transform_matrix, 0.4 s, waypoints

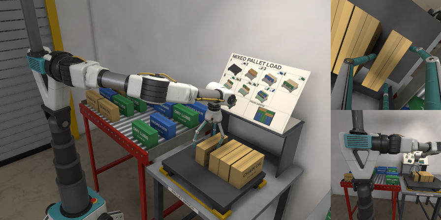R 466 -642 908, 1 0 -100, 14 99 0, 131, tips 0 -41 203, 76 43 200, -76 44 200. Base. Camera -514 -1198 1674, 67 59 -46, 66 -75 0
matrix: -0.991 0.137 0.012 0.466 0.137 0.991 -0.001 -0.642 -0.012 0.001 -1.000 0.908; gripper: 0.131; thumb: 0.000 -0.041 0.203; index: 0.076 0.043 0.200; middle: -0.076 0.044 0.200
base: 0.000 0.000 0.000

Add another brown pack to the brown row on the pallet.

matrix: -0.991 0.132 -0.026 0.466 0.135 0.960 -0.245 -0.644 -0.008 -0.246 -0.969 0.924; middle: -0.075 0.044 0.200
